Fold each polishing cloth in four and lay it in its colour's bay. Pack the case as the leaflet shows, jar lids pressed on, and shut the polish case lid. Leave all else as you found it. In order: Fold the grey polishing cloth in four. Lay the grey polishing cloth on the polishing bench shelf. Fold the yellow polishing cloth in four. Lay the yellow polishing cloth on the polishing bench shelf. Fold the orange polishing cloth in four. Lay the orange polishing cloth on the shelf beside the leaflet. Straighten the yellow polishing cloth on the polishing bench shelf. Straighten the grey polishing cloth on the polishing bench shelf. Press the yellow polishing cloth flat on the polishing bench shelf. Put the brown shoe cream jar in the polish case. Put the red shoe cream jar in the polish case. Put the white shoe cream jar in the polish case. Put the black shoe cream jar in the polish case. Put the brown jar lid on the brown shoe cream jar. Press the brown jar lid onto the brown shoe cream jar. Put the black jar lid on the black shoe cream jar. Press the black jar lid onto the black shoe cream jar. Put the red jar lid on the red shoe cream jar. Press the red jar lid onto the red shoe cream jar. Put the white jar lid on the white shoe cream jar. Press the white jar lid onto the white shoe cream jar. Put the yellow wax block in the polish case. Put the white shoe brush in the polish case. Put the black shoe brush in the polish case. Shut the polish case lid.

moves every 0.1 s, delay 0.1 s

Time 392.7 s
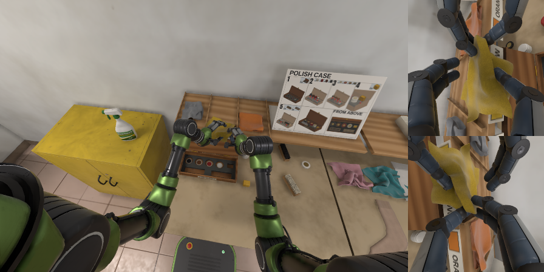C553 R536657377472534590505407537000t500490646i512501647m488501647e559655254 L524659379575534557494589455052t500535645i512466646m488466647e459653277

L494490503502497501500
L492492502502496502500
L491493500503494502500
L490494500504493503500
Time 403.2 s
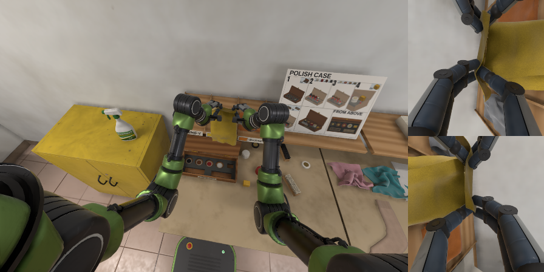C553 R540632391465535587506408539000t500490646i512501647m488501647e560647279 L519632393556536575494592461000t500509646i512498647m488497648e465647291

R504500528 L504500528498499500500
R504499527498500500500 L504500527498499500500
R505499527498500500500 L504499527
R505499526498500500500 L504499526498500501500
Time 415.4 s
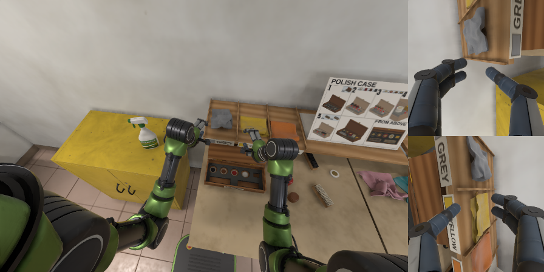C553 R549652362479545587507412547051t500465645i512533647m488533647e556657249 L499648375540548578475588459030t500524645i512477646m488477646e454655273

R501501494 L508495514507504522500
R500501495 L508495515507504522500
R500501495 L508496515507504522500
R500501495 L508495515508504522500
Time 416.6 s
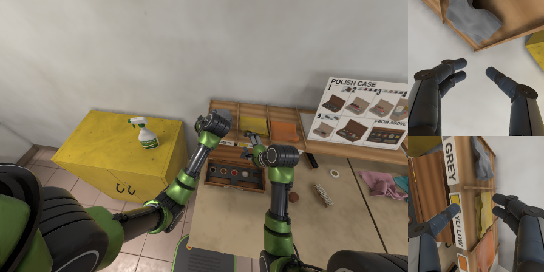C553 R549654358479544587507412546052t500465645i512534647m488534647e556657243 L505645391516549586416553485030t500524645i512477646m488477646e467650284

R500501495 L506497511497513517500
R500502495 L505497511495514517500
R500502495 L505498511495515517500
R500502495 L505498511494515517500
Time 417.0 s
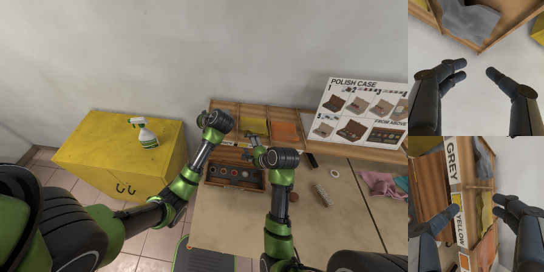C553 R549654357479543588507411546052t500465645i512534647m488534647e556657241 L507644394517554582407537495030t500524645i512477646m488477646e470648287

R500501495 L506499510494515517500
R500501495 L506498510494515516500
R499501495501500500500 L506499510494515516500
R499501495 L507498511494515516500
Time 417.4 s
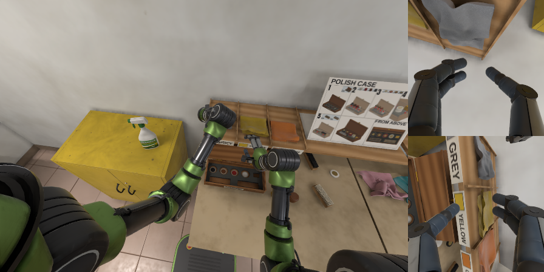C553 R549655356479543588507411545052t500465645i512534647m488534647e555657239 L509644398519563575402519509030t500524645i512477646m488477646e472645292

R499501495 L507499511494515517500
R499501495 L507498511494515517500
R499501495 L506498511494515517500
R499501495 L506498511494515517500
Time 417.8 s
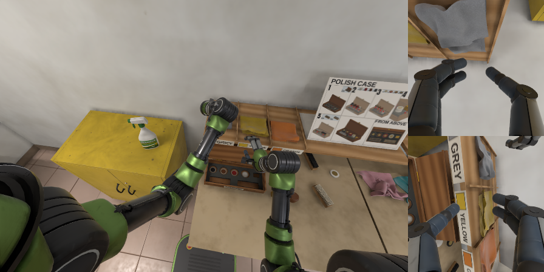C553 R549656354479543588507411545052t500465645i512534647m488534647e555657237 L512644402518573566404500527030t500524645i512477646m488477646e475642296

R499501495 L507498511494515516500
R499501495501500499500 L507498511494515516500
R499501495 L507498511494515516500
R499501494 L506499510494516516500
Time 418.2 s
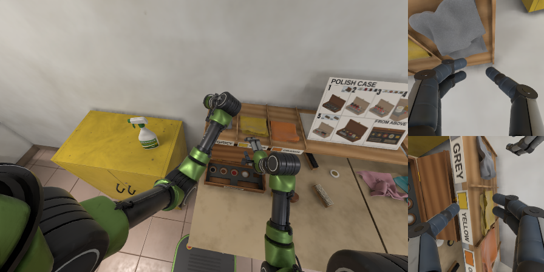C553 R549656353479542588507411545052t500465645i512534647m488534647e555657236 L514644406515580558411485544030t500524645i512477646m488477646e478638301

R499501494 L506499511494516515500
R499501495 L505501511494517514500
R499501495 L505501511493518512500
R499501495 L504503510493519510500
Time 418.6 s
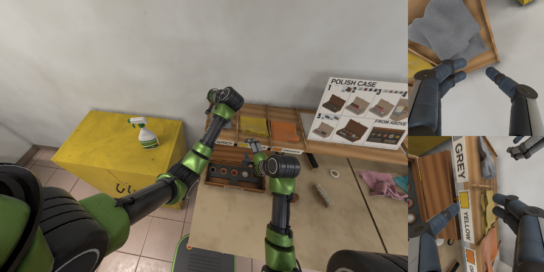C553 R549657352479542588507410544052t500465645i512534647m488534647e555657234 L517644409510586550424474560030t500524645i512477646m488477646e480635305

R499501495501500500500 L505504510492519508500
R499501495 L505505509491520507500
R500501494 L505506509491520507500
R500501495 L504506510491520507500
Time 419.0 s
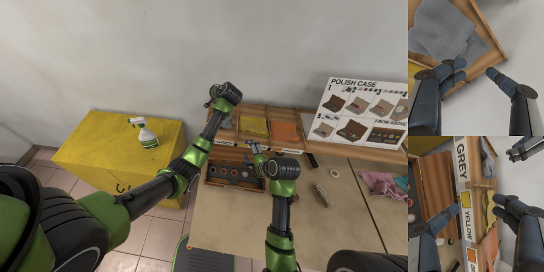C553 R549658350479541589507410544052t500465645i512534647m488534647e555657232 L518646413510591539442473577030t500524645i512477646m488477646e481631309

R499501495 L504506510491520506500
R499501495 L504506510491520506500
R499501495 L504506509491520506500
R499501495 L504505509491520506500
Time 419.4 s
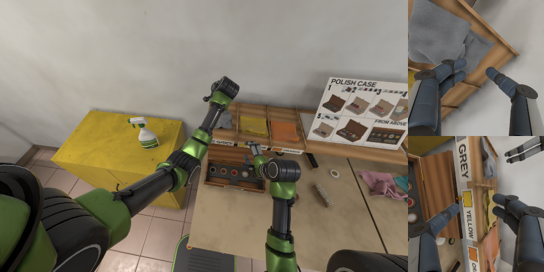C553 R549658349479541589507410543052t500465645i512534647m488534647e554657230 L520649416510596527463478590030t500524645i512477646m488477646e481627314

R499501495501499500500 L505506509491521507500
R499501495 L505506509491521507500
R499502495 L505506509491520506500
R500502495 L505506509491520506500
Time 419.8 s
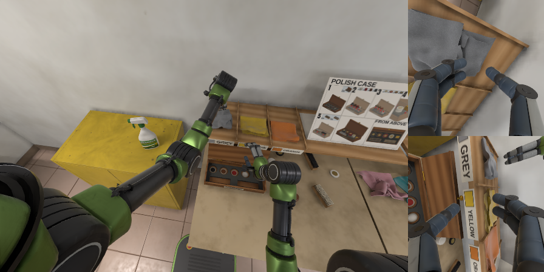C553 R549659348479541589507410543052t500465645i512534647m488534647e554657228 L522651419507599515486486598030t500524645i512477646m488477646e481621320

R500502495 L504505509491519506500
L503504507492517505500
R499500497 L502503505494513504500
hold
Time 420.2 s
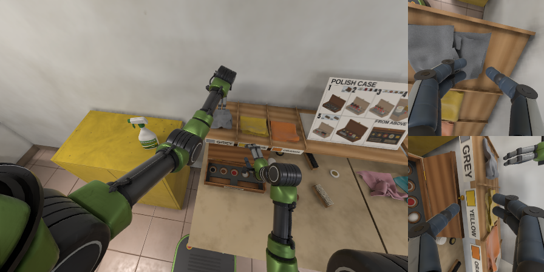C553 R549659347478541589506410543052t500465645i512534647m488534647e554656226 L524653422502600503508496600030t500524645i512477646m488477646e483612326

L500500500499504501500
hold
hold
hold
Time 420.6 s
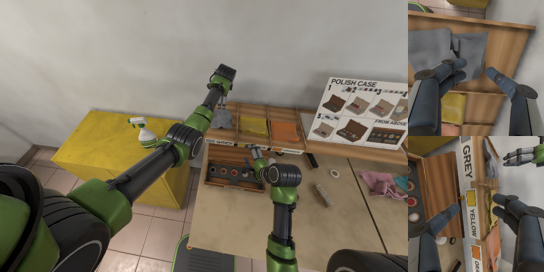C553 R549659346478541589506410543052t500465645i512534647m488534647e554656226 L524654423500600500515500599030t500524645i512477646m488477646e483608328

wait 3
R499500499
hold
hold
L499502498t500496500i500505500m500504500
L500504498
L500507497t500496500m500504500
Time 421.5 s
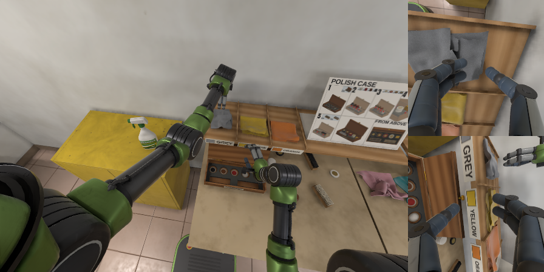C553 R549660346478541589506410543052t500465645i512534647m488534647e554656226 L524654423500600501515499599027t500523645i512479646m488479646e483608328

L500509496t500499500i500501500m500501500
L500510496t500496499i500503499m500503499
L500509496t500499500i500501500m500501500
L500508496t500496499i500503499m500503499
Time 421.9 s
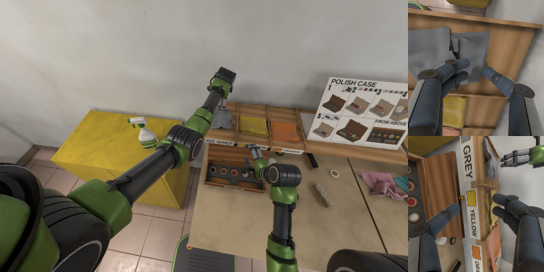C553 R549660346478541589506410543052t500465645i512534647m488534647e554656226 L524657422500600501515499599020t500519645i512483646m488482646e483610327

L500506496t500494498i500505499m500505499
L499504497t500500501i500501500m500500501
Li500498501
hold
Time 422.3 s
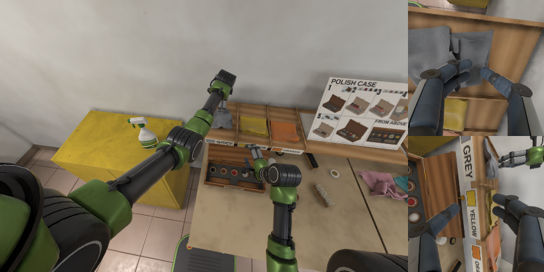C553 R549660346478541589506410543052t500465645i512534647m488534647e554656226 L525659421500600501515500599014t500516644i512485646m488484646e483611326

L499499499
Lt500501500
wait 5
L499502498
L499505498
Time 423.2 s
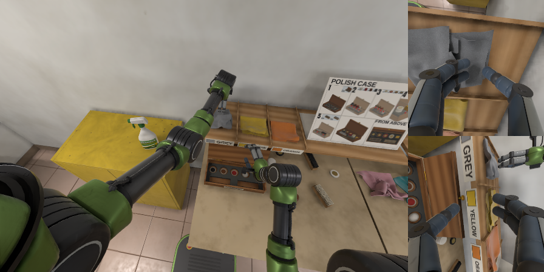C553 R549660346478541589506410543052t500465645i512534647m488534647e554656226 L525659422500600501515499599019t500519645i512483647m488483647e483611326

L499509498
L499511499
L499512499
L499512499
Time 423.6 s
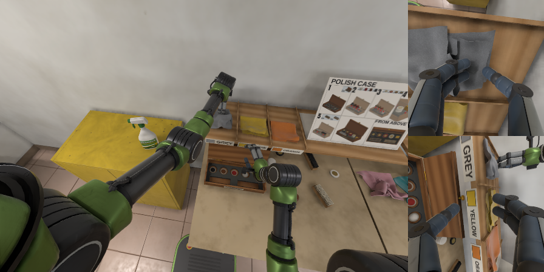C553 R549660346478541589506410543052t500465645i512534647m488534647e554656226 L525662421500600501515499599019t500519645i512483647m488483647e483611326

L499510499500500500500
L499508499
hold
hold
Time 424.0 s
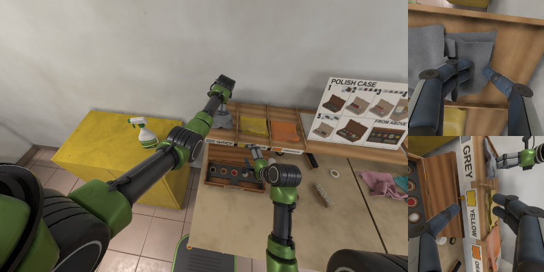C553 R549660346478540589506410543052t500465645i512534647m488534647e554656226 L525665422500600500515500599019t500519645i512483647m488483647e483611327

Li500499500
Lm500499500
hold
hold
R499499499
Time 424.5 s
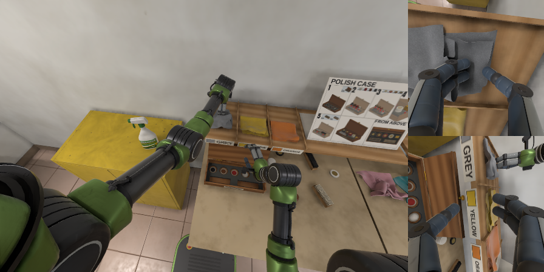C553 R549660347478541589506410543052t500465645i512534647m488534647e554656226 L525665422500600500515500599020t500519645i512482646m488482646e483610327

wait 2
L499502498499500500500i500499501m500500501
L499500498
L499498497498500500500
L498496497497500500500
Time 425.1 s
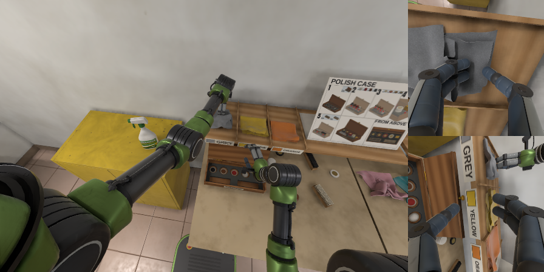C553 R549660347478541589506410543052t500465645i512534647m488534647e554656226 L525665422500600500515501599019t500519645i512482646m488482646e483610327

L498495496497500501500m500499501
L498496495497500501500
L499499495i500501500m500500499
L499503497
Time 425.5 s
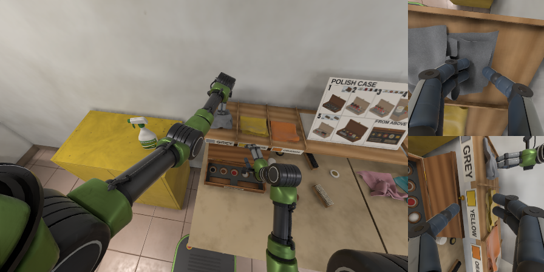C553 R549660346478541589506410543052t500465645i512534647m488534647e554656226 L524665421499600496515504599020t500519645i512481647m488482647e483608328

L499505498m500500499
L499504499
L499504498
hold
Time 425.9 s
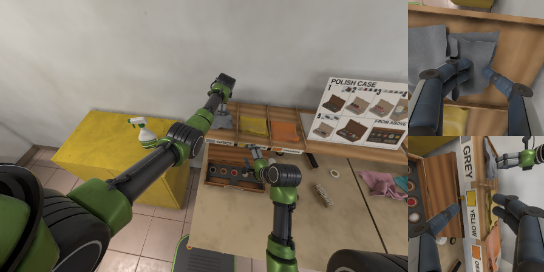C553 R549659346478540589506410543052t500465645i512534647m488534647e554656226 L525665421499600496515504599019t500518645i512482647m488482646e484607328

L498503498499500500500
Lt500502501
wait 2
Lt500497501i500506500m500504501
hold
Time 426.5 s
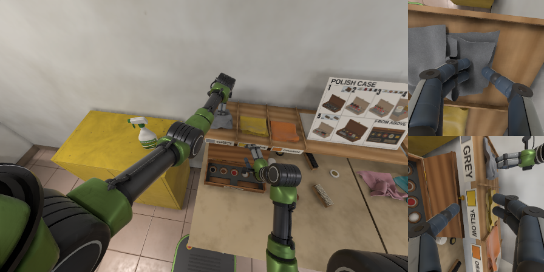C553 R549660347478540589506410543052t500465645i512534647m488534647e554656226 L525665421499600496515504599018t500518645i512482647m488482646e484607329

Lt500496500m500505500
L499504497t500495500i500506499m500506499
Li500506499m500506499
Lt500496501i500506500m500505500
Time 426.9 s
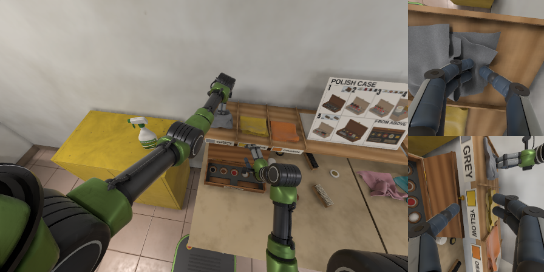C553 R549660346478540589506410543052t500465645i512534647m488534647e554656226 L525665421499600496515504599008t500513645i512489647m488487647e484607329

Lt500496500i500505500m500505500
Lt500496500i500505500m500505500
Lt500496500i500506500m500505500
Lt500498501i500506500m500505500
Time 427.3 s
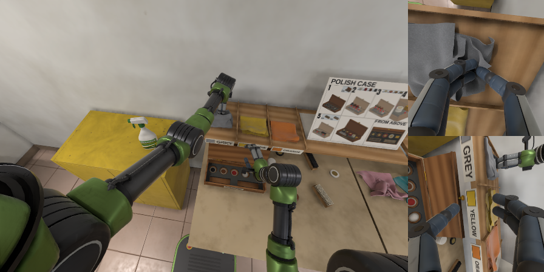C553 R549659346478540589506410543052t500465645i512534647m488534647e554656226 L525665421499600496515504599000t500509645i512494647m488492647e484607329

L498504497t500501500i500506499m500506499
Li500502499m500507499
Lt500495498i500505498m500504498
Lt500491497i500507497m500506497
Lt500488496i500509496m500507496
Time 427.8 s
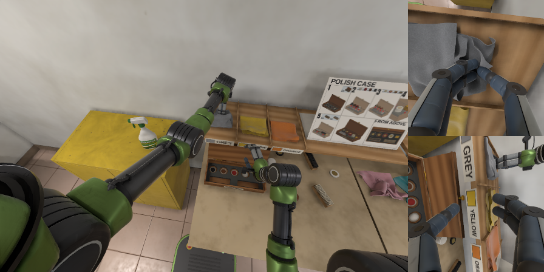C553 R549659347478540589506410543052t500465645i512534647m488534647e554656227 L525665421499600496515505599000t500511646i512495648m488495648e484607329

hold
hold
L498501497
L498497496
L498491495
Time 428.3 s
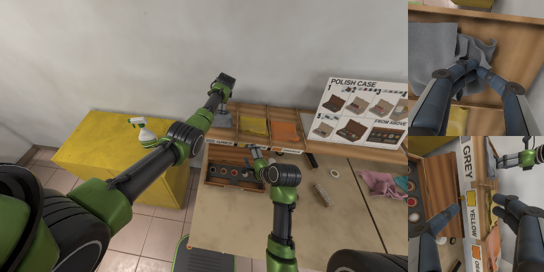C553 R549660347478540589506410543052t500465645i512534647m488534647e554656226 L525665421499600496515505599000t500510646i512496648m488494647e484607329

L498485494
L498481494
L498479493
L498479494
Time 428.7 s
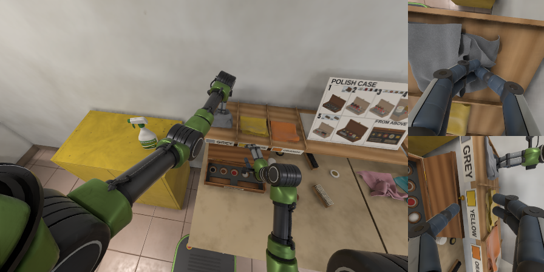C553 R549659346478541589506410543052t500465645i512534647m488534647e554656225 L524662419499600495515505599000t500507645i512499646m488495647e483609327

L498480494
L499484496
L499488497
L499492498
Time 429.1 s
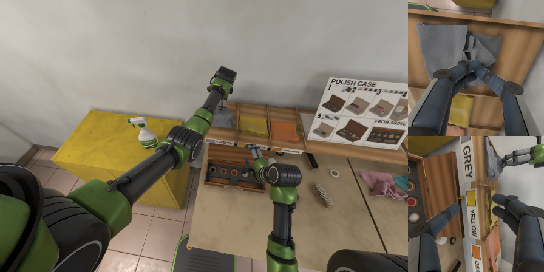C553 R549659346478541589506410543052t500465645i512534647m488534647e554656226 L524656418499600495515505599000t500506645i512499646m488495646e483610327

hold
hold
hold
hold
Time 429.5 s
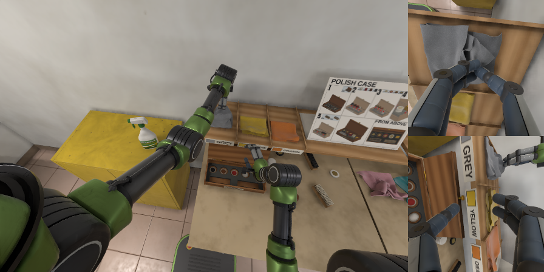C553 R549659346478541589506410543052t500465645i512534647m488534647e554656226 L524654418499600495515505599000t500506645i512499646m488495646e483610327

hold
L499502500
L500504502
L500507505501500500500
L500508507
L501509509502500499500
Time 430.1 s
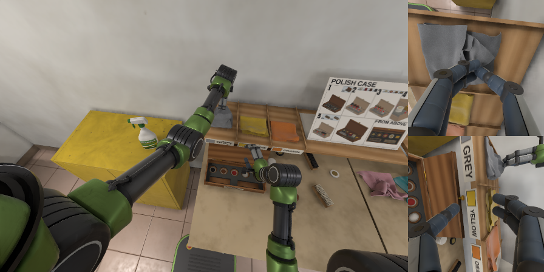C553 R549660346478541589506410543052t500465645i512534647m488534647e554656226 L524655419498600495515505599000t500506645i512499646m488495646e483609327

L501510510
L501512510502500499500
L501512510
L501511510503500500500
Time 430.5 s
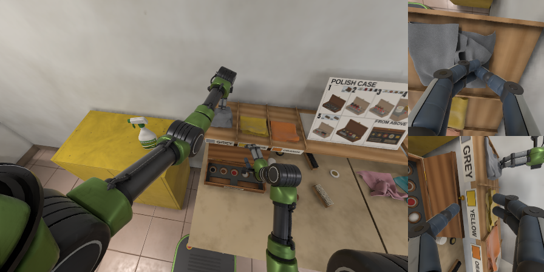C553 R549660346478541589506410543052t500465645i512534647m488534647e554656226 L525658422499600496515504599000t500506645i512499646m488495647e484605329

L500510510503500500500
L500508508
L499506505502500499500
L499503502
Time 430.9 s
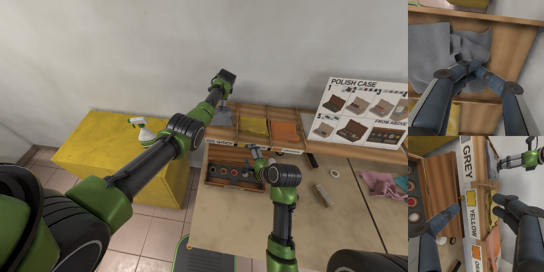C553 R549660346478541589506410543052t500465645i512534647m488534647e554656226 L525663426499600499515501599000t500506645i512499646m488495647e485600332

hold
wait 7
Lt500495497i500503498m500504498
Lt500503499i500494500m500496499
Lt500513500i500484500m500487500
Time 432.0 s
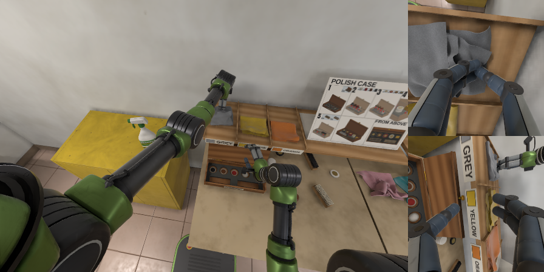C553 R549660346478541589506410543052t500465645i512534647m488534647e554656226 L525664427500600500515500599000t500506645i512499646m488495647e485599332

Lt500516501i500482501m500484501
Li500484501m500486501
hold
Lt500502500i500496500m500497500
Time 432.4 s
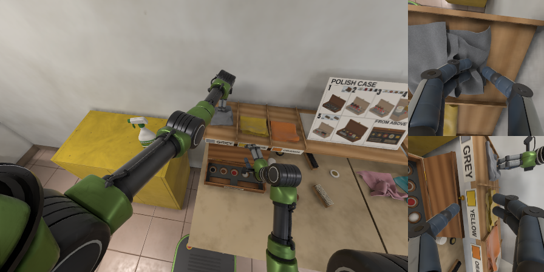C553 R549660346478541589506410543052t500465645i512534647m488534647e554656226 L525664427500600500515500599021t500520645i512483647m488482647e485599332

hold
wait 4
L498491497500497500500
L498484496500495500500
L498479496500493500500
